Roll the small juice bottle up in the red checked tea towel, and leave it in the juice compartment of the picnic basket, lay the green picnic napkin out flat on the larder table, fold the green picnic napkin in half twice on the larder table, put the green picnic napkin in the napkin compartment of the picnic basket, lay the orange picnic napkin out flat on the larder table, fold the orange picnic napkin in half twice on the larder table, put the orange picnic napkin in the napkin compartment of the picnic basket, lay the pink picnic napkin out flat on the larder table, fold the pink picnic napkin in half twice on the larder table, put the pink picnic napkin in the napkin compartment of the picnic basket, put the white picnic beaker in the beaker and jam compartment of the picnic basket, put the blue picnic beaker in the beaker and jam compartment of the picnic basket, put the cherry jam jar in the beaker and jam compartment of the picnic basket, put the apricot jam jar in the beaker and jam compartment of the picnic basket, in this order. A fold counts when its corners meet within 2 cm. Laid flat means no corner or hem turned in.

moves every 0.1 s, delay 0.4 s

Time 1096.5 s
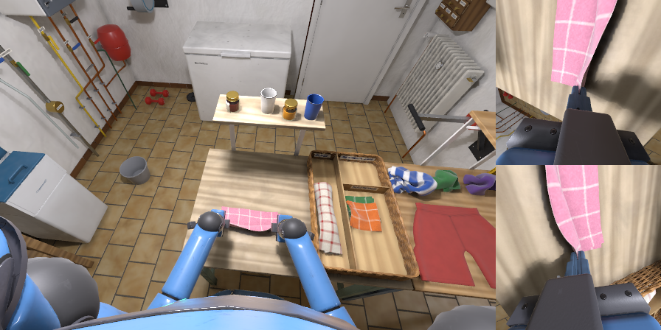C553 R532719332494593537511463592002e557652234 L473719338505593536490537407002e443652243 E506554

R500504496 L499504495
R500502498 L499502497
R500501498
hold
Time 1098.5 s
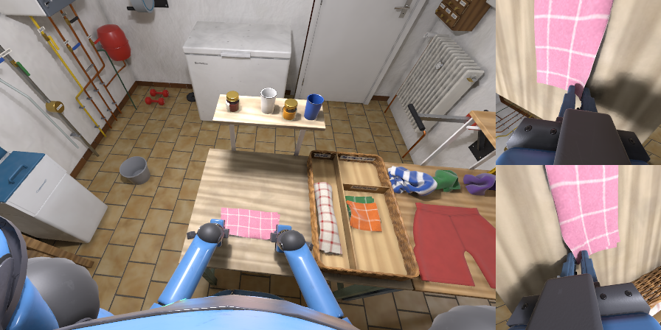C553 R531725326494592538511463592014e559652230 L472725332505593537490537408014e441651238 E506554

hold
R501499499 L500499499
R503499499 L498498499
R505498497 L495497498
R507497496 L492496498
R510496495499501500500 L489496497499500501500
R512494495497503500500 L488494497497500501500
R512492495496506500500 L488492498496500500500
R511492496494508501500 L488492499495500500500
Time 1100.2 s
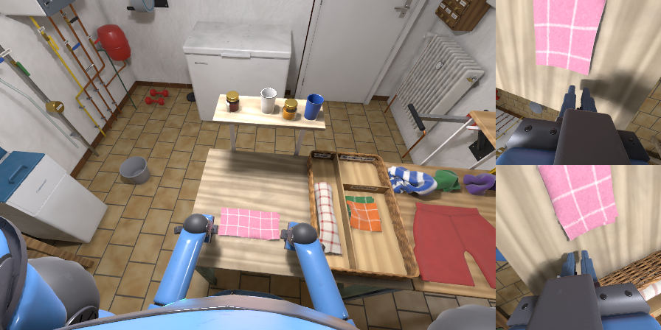C553 R541719322497596526526475593014e557651228 L462718330503597526489526404014e444651238 E506554

R499500501500502500500 L501501500
R500500503500504501500 L502501500499500500500
R500500506500507501497 L502501500498500500497
R499500509500511502500 L504501501498500500500
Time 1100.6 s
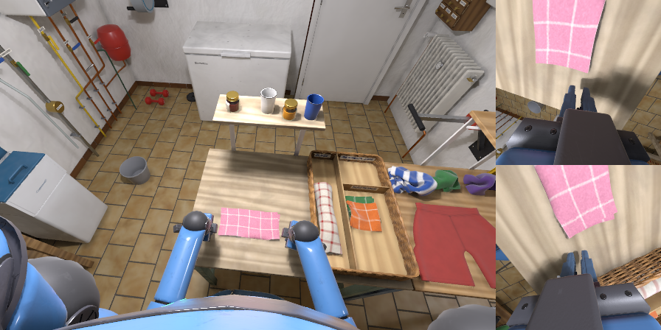C553 R542718322498597525528477593014e557652229 L462717331503597524489524404014e444651238 E506554

R498500511499514503497 L505501501497500500497
R498499511499515503500 L505501502497500500500
R498498512499515502500 L505501502497500500500
R498498512499516502500 L506502502497500501500
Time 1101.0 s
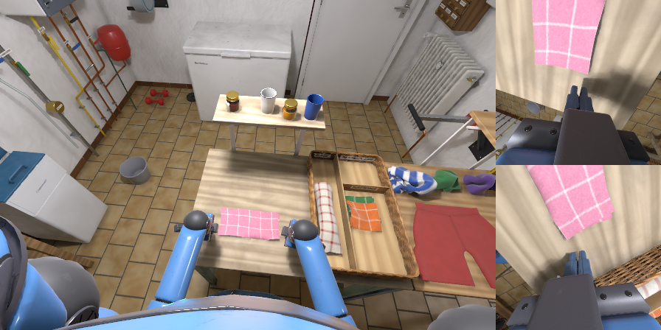C553 R542718324499597525536477590006e556652232 L463718331503597522489522403006e444651240 E506554

R498498513500517503500 L507501502497500501500
R498499513500516503500 L506501502496500500500
R498499513500515503500 L506501502496500500500
R497499513499516503500 L506501502497500500500
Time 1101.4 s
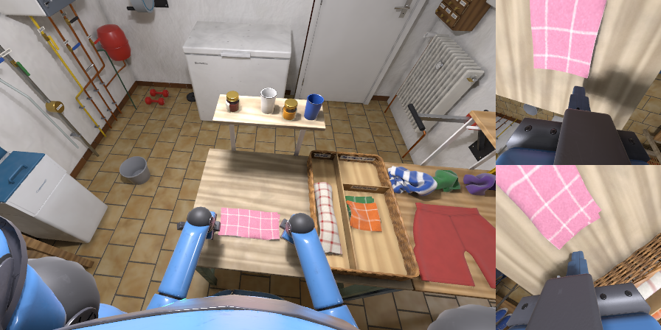C553 R541718329500597524555480581000e556652236 L465718331502598518489518402000e444652243 E506554

R496500514499517503500 L505502501497500500500
R495502514500517503500 L504503501497500500500
R494503515500516503500 L504503501497500500500
R494504515500516503500 L504503499
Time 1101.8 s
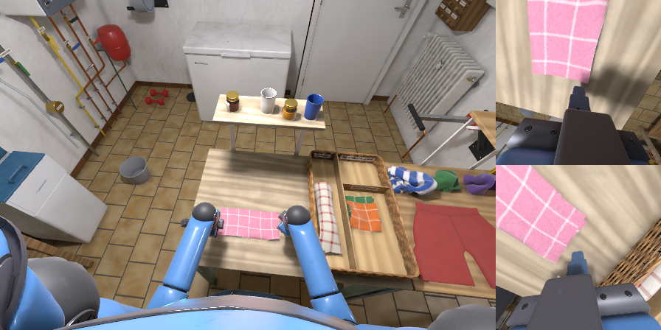C553 R540717334502597523574483565000e554653242 L467719332502599513489513401000e445652248 E506554

R494504514500516504500 L504503499498500500500
R494504514500516504500 L503503500497500501500
R494504516500516504500 L503503500497500501500
R494505515500515503500 L504504500498500500500
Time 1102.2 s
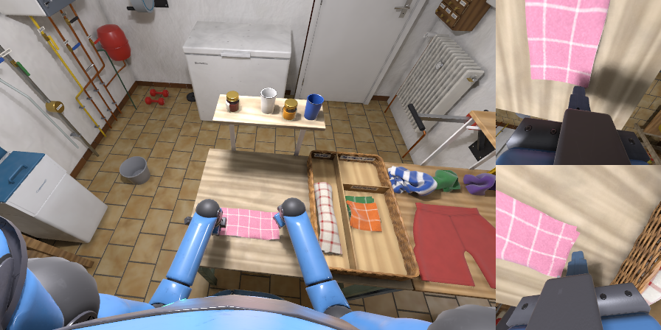C553 R538718341503598522589488544000e553652250 L470720333501600508489508401000e446653251 E506554

R494505514500515503500 L504503500498500500500
R493505514500515504500 L503503500498500500500
R493504514500515504500 L503503500498500500500
R495503510500512502500 L502502500498500500500
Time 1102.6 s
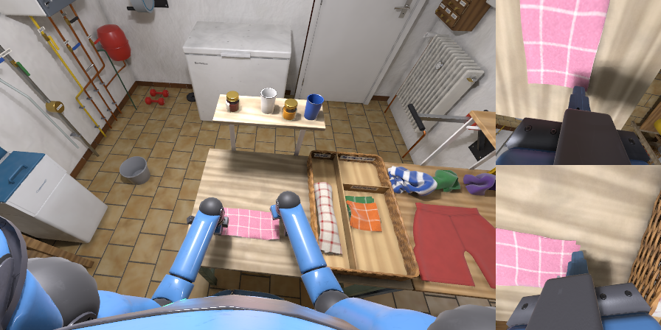C553 R535720348503598521598493520000e551651258 L471722332500600505489505401000e447653254 E506554

R496502507501508501500 L502501500498500500500
R498501504501504501500 L501500500
R499500502500502501500
hold
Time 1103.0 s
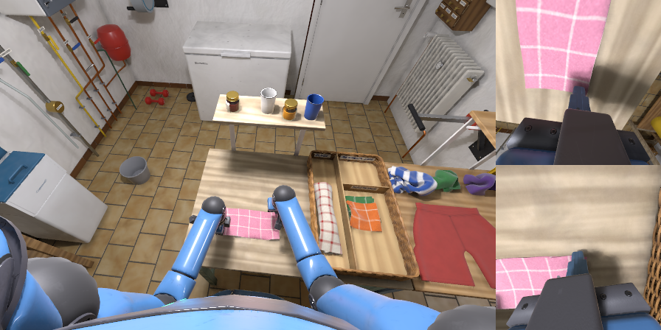C553 R533723354502598520600498497000e549650266 L473723333500600502489502401000e448653256 E506554

hold
hold
hold
L500501500
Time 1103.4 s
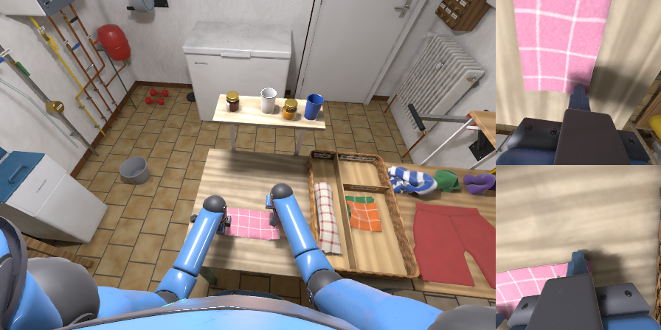C553 R532723356503598520599500488000e548649268 L473724333500600500489500401000e448653257 E506554

R501501499 L500502500
R502503498 L501502500
R502505498 L501503501
R501505498 L500503501
R501504498 L500503500
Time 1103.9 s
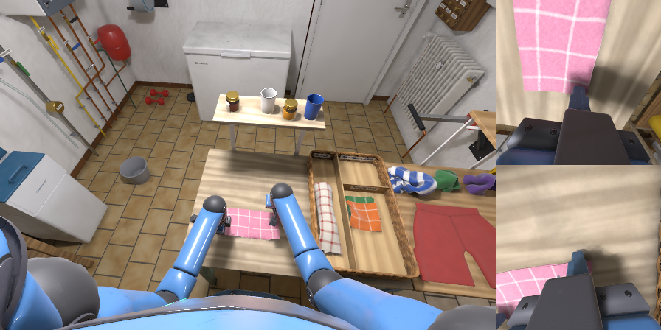C553 R532723356502598520599500488000e548649268 L473724333500600500489500401000e448653257 E506554

R501503498 L500502500
R501502499 L500501500
hold
hold
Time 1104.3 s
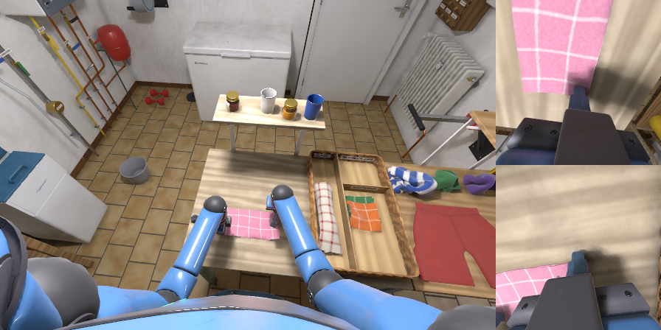C553 R532726355502598520599500488000e549649267 L473726333500600500489500401000e448653258 E506554

hold
R500500500 L500501500
R500501500 L500502499
R500502500 L500502499
R500502500 L500502500
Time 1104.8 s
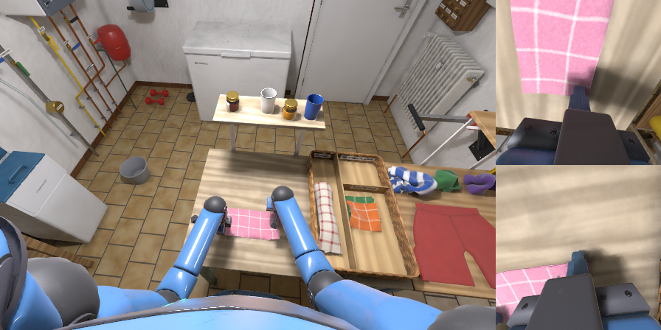C553 R533726355502598520599500488000e549649267 L473726333500600500489500401000e448653258 E506554

R500502500 L500502500
R500502501 L500502500
R500503500 L500502500
hold
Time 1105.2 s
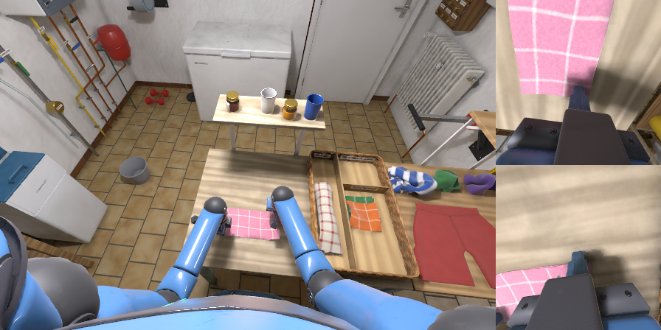C553 R533727355502598520599500488000e549649268 L473727333500600500489500401000e448653258 E506554

R500502500
L500503500
hold
hold
R501503500 L500502500
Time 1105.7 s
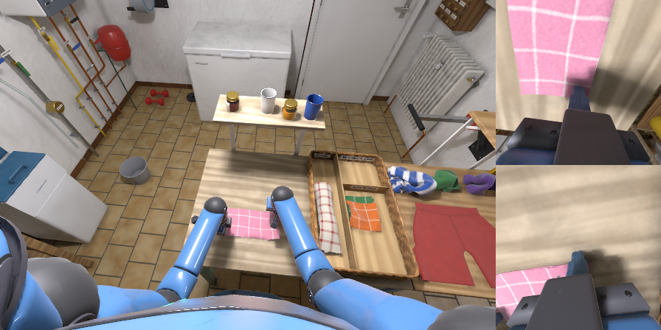C553 R533727356502598520599500488000e549649268 L473727333500600500489500401000e449653259 E506554

R502503500
R504503500
R505502500
R505503499
R504503500
R505503499
R505503499
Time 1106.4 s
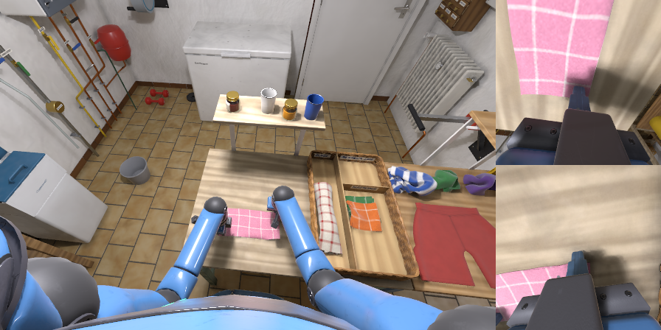C553 R534727356502598520599500488000e549649268 L473727333500600500489500401000e449653259 E506554

R505503499 L500503500
R505503500
R504503500 L500502500
hold
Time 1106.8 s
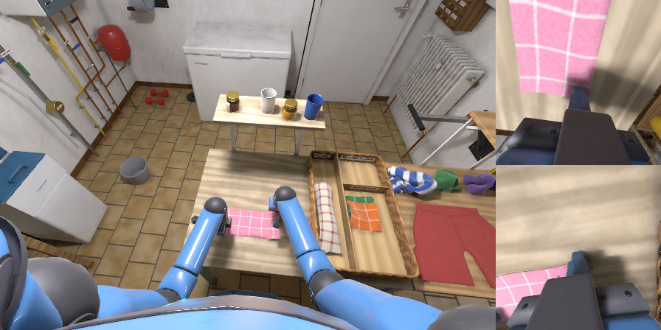C553 R535727356502598520599500488000e549649268 L473727333500600500489500401000e449653259 E506554

hold
hold
hold
hold
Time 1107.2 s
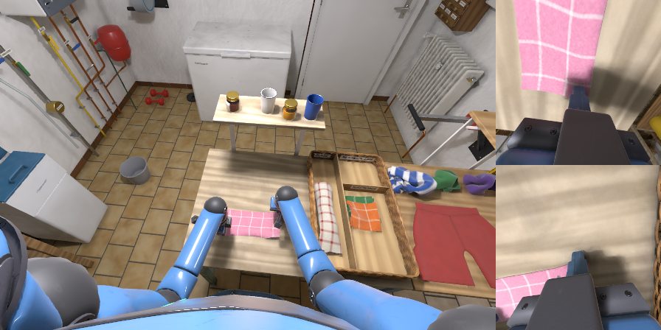C553 R536727356502598520599500488000e550649268 L473727333500600500489500401000e449653259 E506554

hold
R502502500
R502500500
R501498500
R500496502
R500495503
R500495503
R500497502
R501498502
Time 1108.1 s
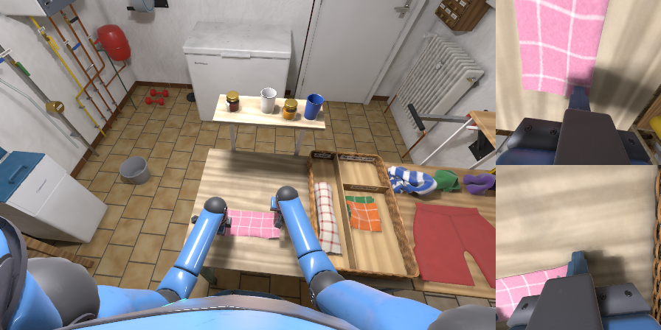C553 R537727355502598520599500488000e550649267 L473727333500600500489500401000e448653259 E506554

hold
hold
hold
hold
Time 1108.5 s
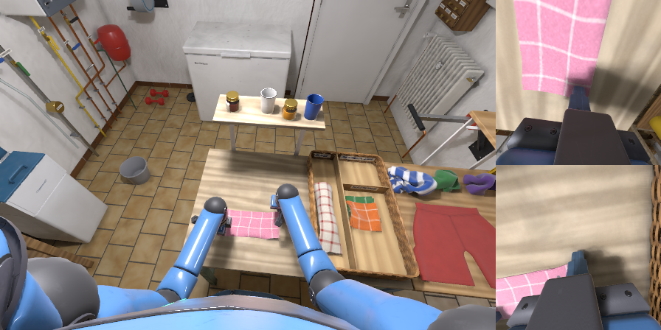C553 R537725357502598520599500488000e550649268 L473727333500600500489500401000e449653259 E506554

hold
R499500499
R498501499
R496501500500499500500
R496502500
R497503500
R498504500
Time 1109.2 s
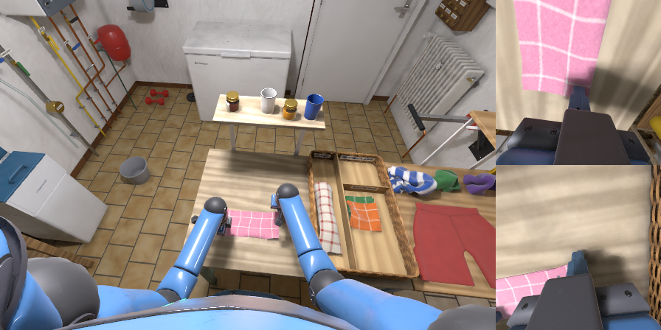C553 R537725357502598520599500488000e550649268 L473727333500600500489500401000e449653259 E506554

R498503500
R499502500
hold
R500501500
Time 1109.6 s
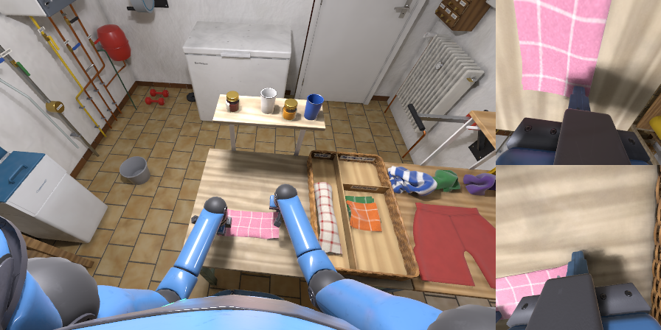C553 R535726356502598520599500489000e549649268 L473727333500600500489500401000e449653259 E506554

hold
hold
hold
hold
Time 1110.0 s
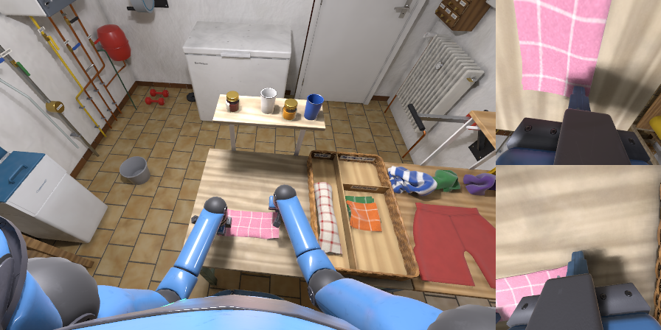C553 R535727356502598520599500489000e549649268 L473727333500600500489500401000e449653259 E506554

R500501501
R500502501
R500502501
R500502501
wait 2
